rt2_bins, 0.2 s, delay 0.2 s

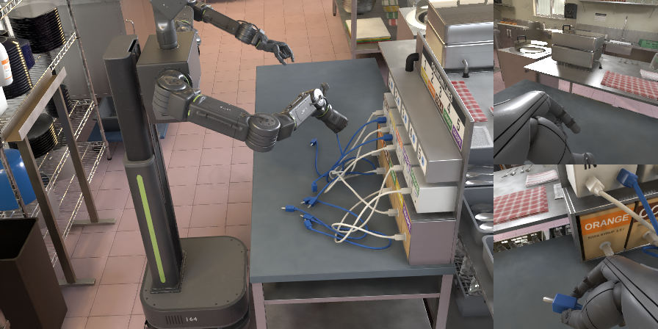R 614 21 119, 10 71 -70, 81 -46 -35, 4, tips 12 28 105, 13 51 106, 5 38 52, -9 36 47, -18 35 43. L 451 350 231, 46 -55 -69, -77 -64 0, 17, tips 13 -19 104, 13 -60 105, 6 -37 62, -8 -33 56, -18 -33 50. Base. Camera 409 -1797 1178, -6 83 -55, 100 2 -9

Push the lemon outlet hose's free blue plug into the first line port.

0 128 120 141 138 140 111 255 128 128 128 128 128 128 128 128 128 128 128 128 128 128 128 128 128 128 128 128 128 203 128 128 128 128 128 128 128 128 128 128 128 128 128 128 128 128 128 128
